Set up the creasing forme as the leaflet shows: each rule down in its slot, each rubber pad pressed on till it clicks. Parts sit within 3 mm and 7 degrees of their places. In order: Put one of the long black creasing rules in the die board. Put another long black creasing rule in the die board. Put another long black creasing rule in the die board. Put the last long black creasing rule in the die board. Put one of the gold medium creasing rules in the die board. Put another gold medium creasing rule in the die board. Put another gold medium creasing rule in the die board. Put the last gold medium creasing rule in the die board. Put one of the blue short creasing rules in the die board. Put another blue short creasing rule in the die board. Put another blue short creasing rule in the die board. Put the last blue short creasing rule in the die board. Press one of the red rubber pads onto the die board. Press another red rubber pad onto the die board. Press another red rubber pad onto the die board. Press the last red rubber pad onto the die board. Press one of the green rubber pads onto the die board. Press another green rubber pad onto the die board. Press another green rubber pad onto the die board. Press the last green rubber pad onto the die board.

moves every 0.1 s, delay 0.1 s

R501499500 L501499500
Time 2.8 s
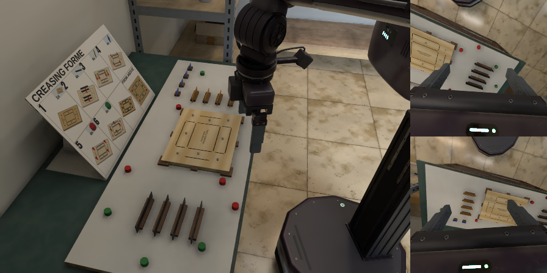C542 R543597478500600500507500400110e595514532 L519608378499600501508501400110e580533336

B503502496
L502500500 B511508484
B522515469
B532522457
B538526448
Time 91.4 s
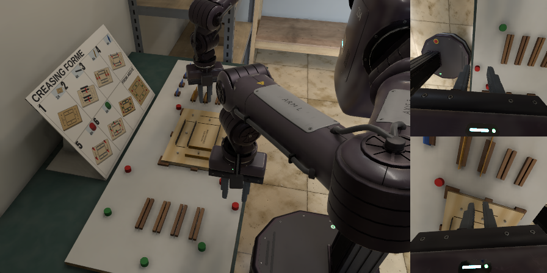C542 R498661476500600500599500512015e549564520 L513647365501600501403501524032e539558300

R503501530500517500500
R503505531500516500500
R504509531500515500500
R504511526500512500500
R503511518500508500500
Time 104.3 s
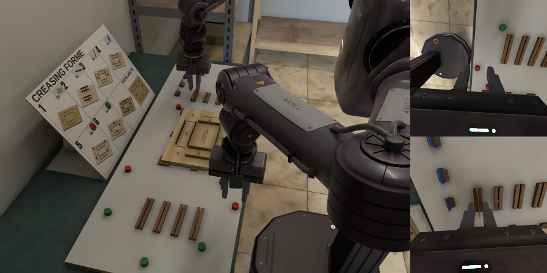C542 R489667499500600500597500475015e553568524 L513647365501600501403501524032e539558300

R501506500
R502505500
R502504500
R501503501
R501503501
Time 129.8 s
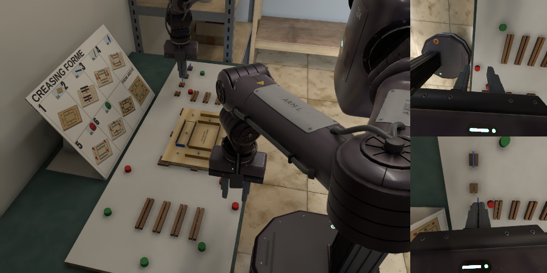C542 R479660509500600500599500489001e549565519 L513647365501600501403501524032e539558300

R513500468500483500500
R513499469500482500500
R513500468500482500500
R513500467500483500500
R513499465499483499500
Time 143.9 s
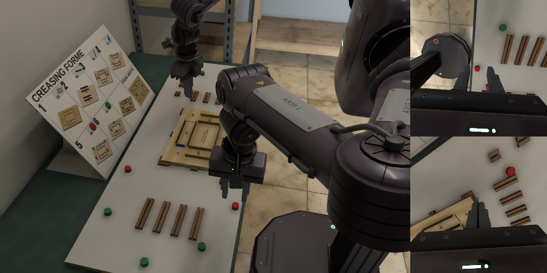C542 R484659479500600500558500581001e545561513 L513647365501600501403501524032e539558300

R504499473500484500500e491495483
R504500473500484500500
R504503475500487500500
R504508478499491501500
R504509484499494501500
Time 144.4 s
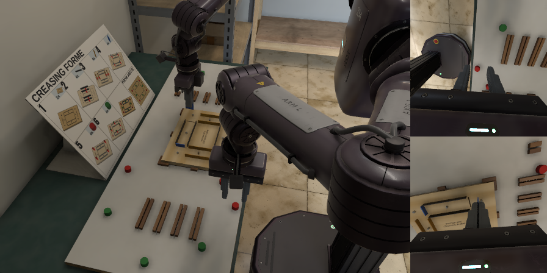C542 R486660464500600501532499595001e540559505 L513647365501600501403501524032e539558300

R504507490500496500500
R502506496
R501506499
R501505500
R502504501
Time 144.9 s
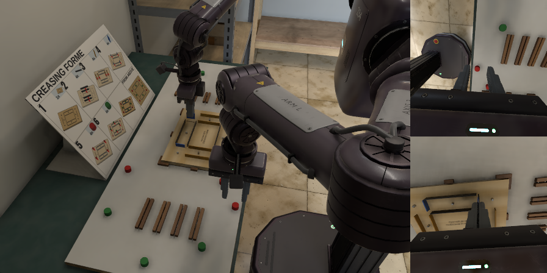C542 R486664458500600500525500597001e538562501 L513647365501600501403501524032e539558300

R502503501
R501503501
R501502501
R501502501
hold
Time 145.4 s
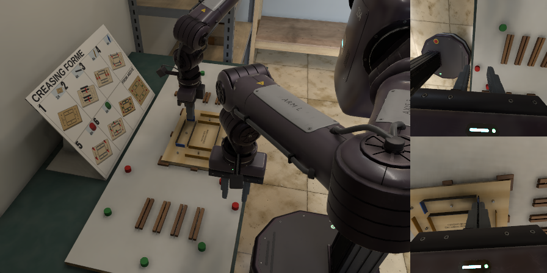C542 R486666459500600500525500597001e538563501 L513647365501600501403501524032e539558300

hold
R502499501
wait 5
R501500502
hold
hold
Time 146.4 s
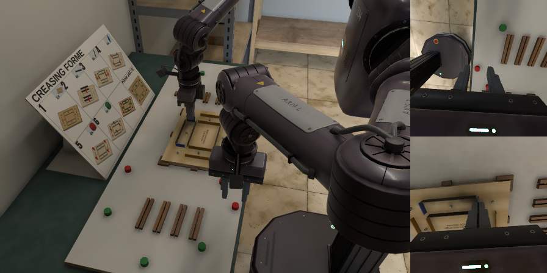C542 R486667459500600500525500597001e538563501 L513647365501600501403501524032e539558300

hold
R502499501500499500500
R502500501
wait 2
R501500500
R501501500
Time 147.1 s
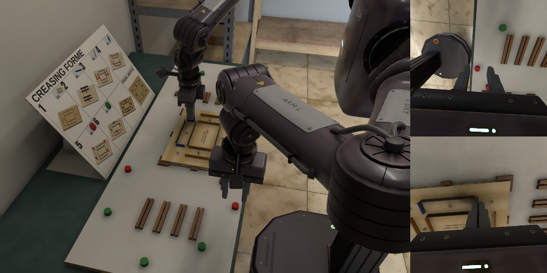C542 R486667459500600500525500597001e538563501 L513647365501600501403501524032e539558300

R502502501
R502502502
hold
hold
hold
R502502501
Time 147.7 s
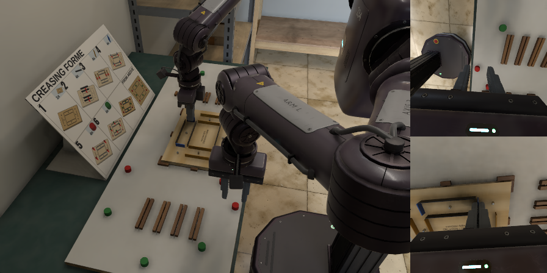C542 R486668459500600500525500597001e538564501 L513647365501600501403501524032e539558300

R502504501
R502504501
R502504501
R502504501
R502504501
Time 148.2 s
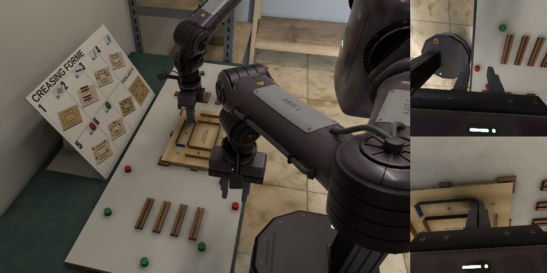C542 R486670459500600500525500597001e538565501 L513647365501600501403501524032e539558300

hold
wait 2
R502502501500500500514
R502500501500500500508
hold
hold
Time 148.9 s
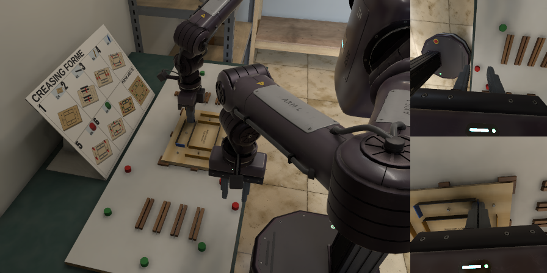C542 R486670459500600500525500597001e538565501 L513647365501600501403501524032e539558300

hold
hold
hold
hold
hold
R501495501
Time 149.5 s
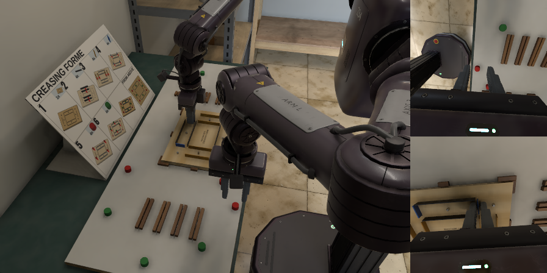C542 R486670459500600500525500597008e538565501 L513647365501600501403501524032e539558300

R501490501500500500507
R501486503500501500500
R501484506500503500500
R501484515500508500500
R500486525500513500500
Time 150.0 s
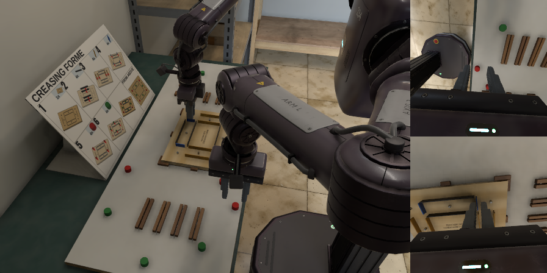C542 R486665460500600500527500596015e539562503 L513647365501600501403501524032e539558300

R500490531500516500500
R500495533500517500500
R500498531500517500500
R501499530500516500500e507500511
R501500529500516500500
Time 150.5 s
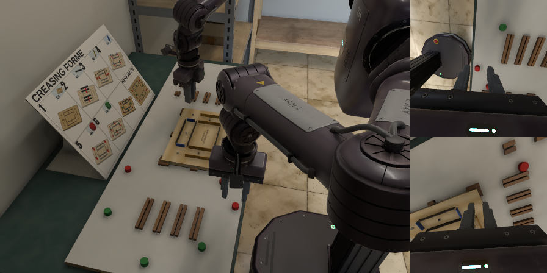C542 R486661476500600500554500584015e544561512 L513647365501600501403501524032e539558300

R500499530500517500500
R500500531500517500500
R499500531500516500500
R499500529500516500500
R500500528500517500500
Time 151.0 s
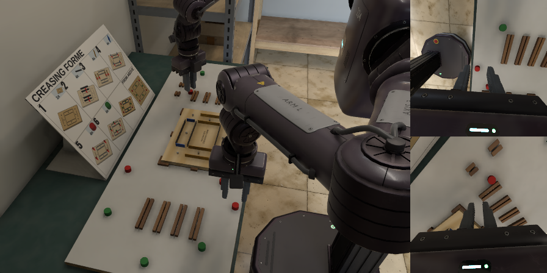C542 R485661493500600500578500563015e549562519 L513647365501600501403501524032e539558300

R500499528500517500500
R500499529500516501500
R500500530500516501500
R501501529500517500500
R501500530500517500500
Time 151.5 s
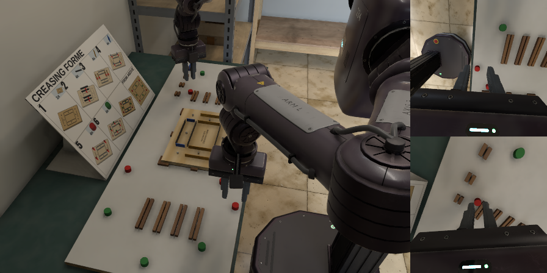C542 R484661509500600500594500535015e553564524 L513647365501600501403501524032e539558300

R500499531500516500500
R500499532501516500500
R500500531501517500500
R500501531500517500500
R500501532500516500500
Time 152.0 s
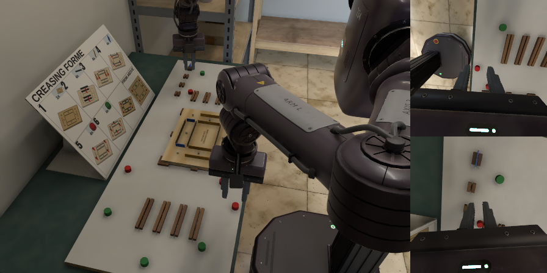C542 R484661527500600500600500503015e555567526 L513647365501600501403501524032e539558300

R500504532500514500500
R500508531500512500500
R500510525501509501500
R500510517501506501500
R501508509
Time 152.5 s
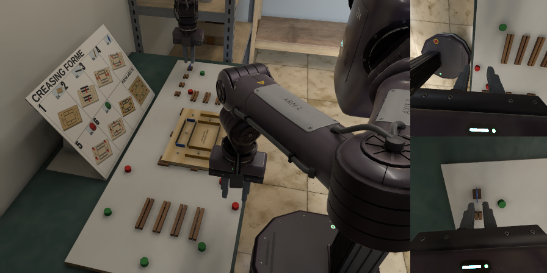C542 R484665544500600500597500478015e552572523 L513647365501600501403501524032e539558300

R502506501
R502506499
R502506499500500500500
R502505499
R502503499
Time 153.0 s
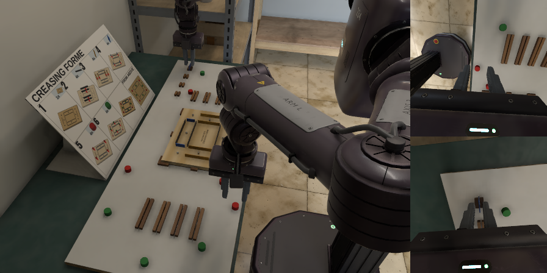C542 R483669546500600500597500475015e550575520 L513647365501600501403501524032e539558300

R502502500
R502502499
R503501499
hold
hold
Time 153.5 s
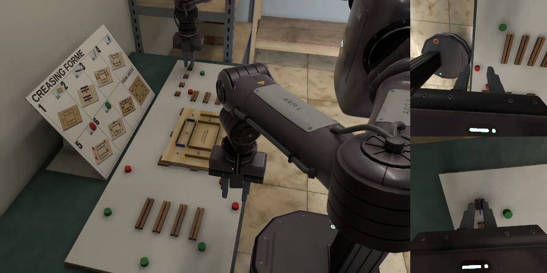C542 R483671546500600500597500475015e549577519 L513647365501600501403501524032e539558300

R502499499500500500485
hold
hold
R503499499
hold
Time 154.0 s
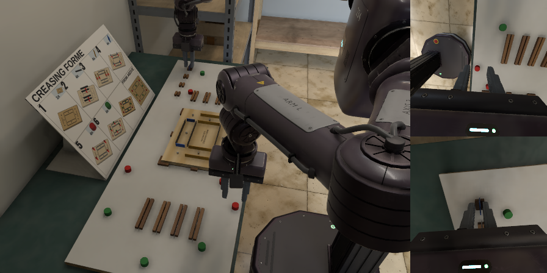C542 R483671546500600500597500475009e549577518 L513647365501600501403501524032e539558300

hold
hold
hold
hold
R501493500
R501487499
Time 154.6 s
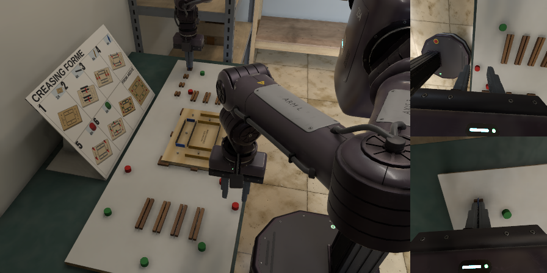C542 R484671546501600500597499475001e549577518 L513647365501600501403501524032e539558300

R502481497500497501500
R504477492500494501500e507481511
R509479481500491500500 Le499502500
R512483471500488500500e514483515
R514490468500485500500
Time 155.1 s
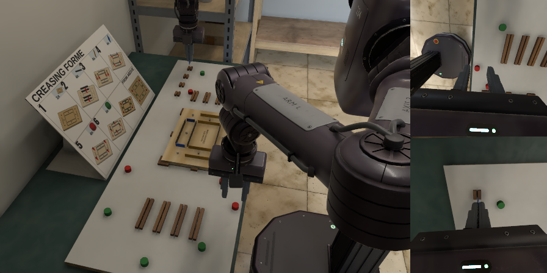C542 R485662542500600500599500484001e554569525 L513647365501600501403501524032e539558300

R512495468500483500500
R513500467500483499500
R512499466499483500500
R513499466499483500500
R513499466500482500500
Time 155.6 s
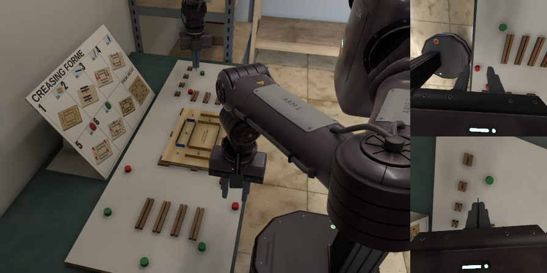C542 R491659524500600500599500515001e561564531 L513647365501600501403501524032e539558300

R513499466500482500500
R513499466500483500500
R513500465500483500500
R514500464499483500500e495496495
R515500465499483500500
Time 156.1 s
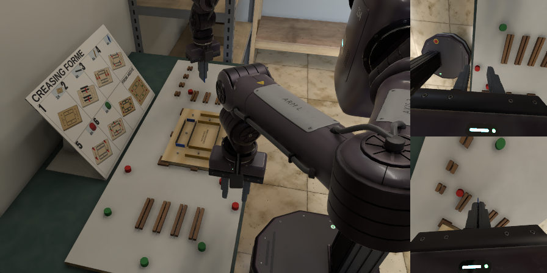C542 R497659504500600501588500547001e561563531 L513647365501600501403501524032e539558300

R515499465500483500500
R514499465500482500500
R513499465500482499500
R513499464500483499500
R513500464500483500500
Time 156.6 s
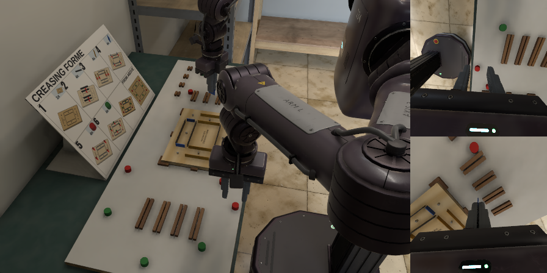C542 R504659484500600500567500574001e557561527 L513647365501600501403501524032e539559300

R513500465499483500500
R514500466499483500500e486497484
R514500466500483500500
R513500468500483500500
R511504472499488500500
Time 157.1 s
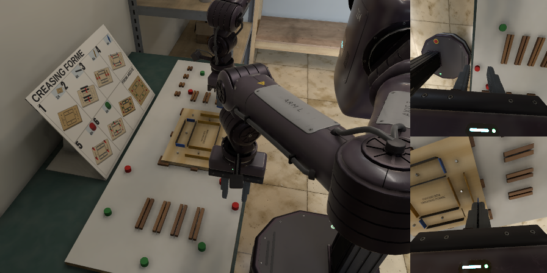C542 R511659464500600501539499592001e550560519 L513647365501600501403501524032e539559300

R509508478499493500500
R507508484500496500500
R505507489500498500500
R503506495
R502505500
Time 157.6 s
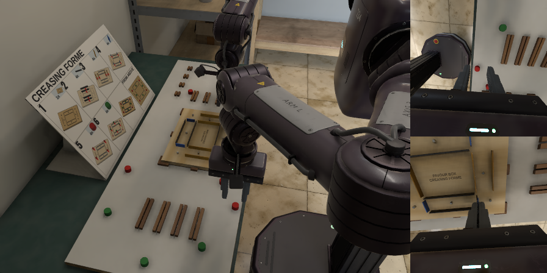C542 R515663452500600500525500597001e544562512 L513647365501600501403501524032e539559300

R501504501
R501504501
R501503501
R501502501
R501501501500500501500
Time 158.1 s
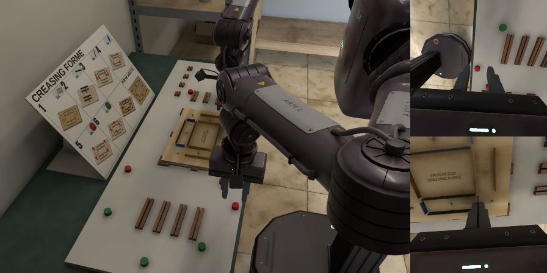C542 R515666452501600500525500597001e544564512 L513647365501600501403501524032e539559300

R502501501
R502501501
hold
hold
R501500500
R501501499
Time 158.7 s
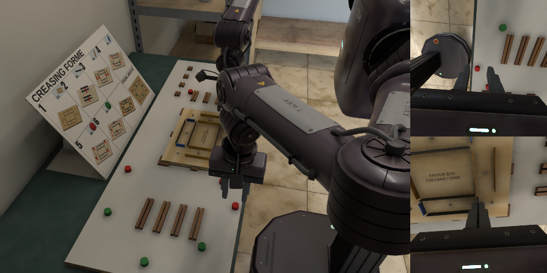C542 R515667452500600500525500597001e544564512 L513647365501600501403501524032e539559300

hold
hold
R501501501
R501502500
R501502500
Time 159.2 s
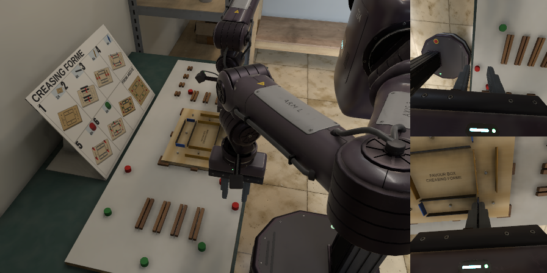C542 R515667452500600500525500597001e544565512 L513647365501600501403501524032e539559300

R501502500
hold
hold
hold
R501501500
R500503500
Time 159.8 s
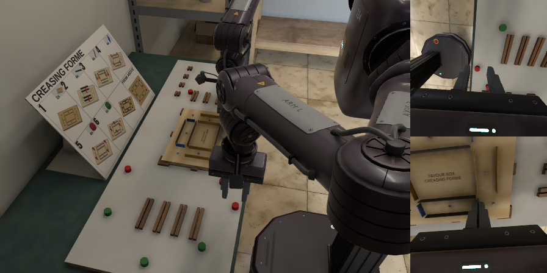C542 R515668452500600500525500597001e543565511 L513647365501600501403501524032e539559300

R501504501
R501504500
R501504500
R501503500
hold
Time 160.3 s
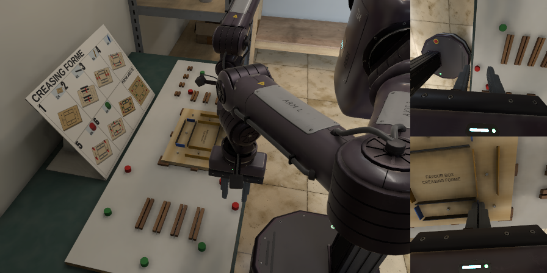C542 R515670452500600501525500597001e543567511 L513647365501600501403501524032e539559300

R501502500
hold
hold
R501500500500500500514
R501499500500500500508
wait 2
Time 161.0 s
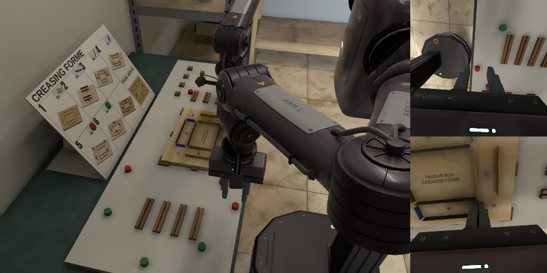C542 R515670452500600501525499597001e543567511 L513647365501600501403501524032e539559300

hold
R502499501
hold
hold
hold
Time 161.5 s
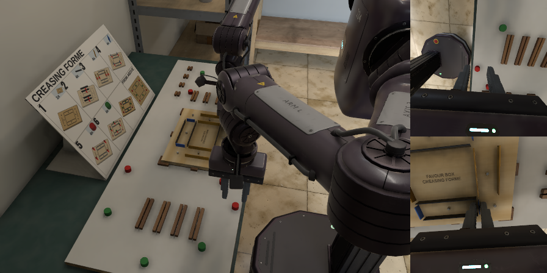C542 R515670451500600501525499597008e543567511 L513647365501600501403501524032e539559300

hold
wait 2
R501494501
R501488501500500500522
R501484503
R498483507
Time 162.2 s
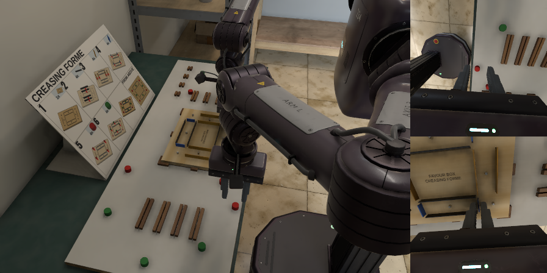C542 R515667452500600501525499597008e543565511 L513647365501600501403501524032e539559300

R491485518e507488510
R484490530
R480494537
R479498539
R478499539
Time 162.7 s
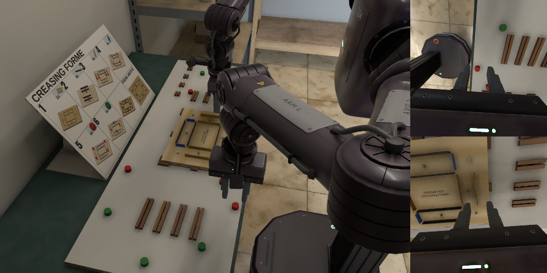C542 R507661466500600500525500597030e548560518 L513647365501600501403501524032e539558300

R478499537
R479500537
R479501538
R479500539
R480501538e499499498
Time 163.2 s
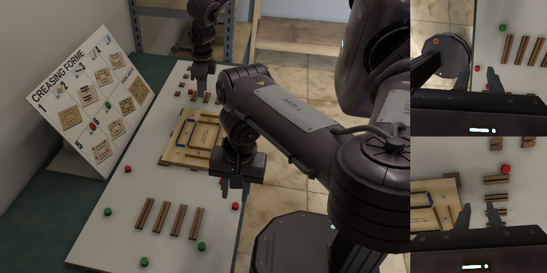C542 R495661487500600500525500597030e552560522 L513647365501600501403501524032e539558300

R483507535
R485512529
R489515522
R493514514
R497510507
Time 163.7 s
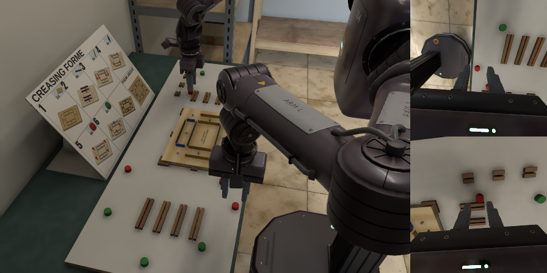C542 R486667503500600500525500597030e551562521 L513647365501600501403501524032e540559300

R501507502
R502505500
R501504500
R501503500
hold
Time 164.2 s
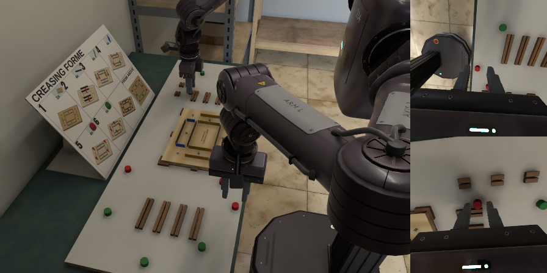C542 R486671504500600501525499597030e550565520 L513647365501600501403501524032e540559300

hold
hold
R501502500
R501505499
R501505499
R501503499
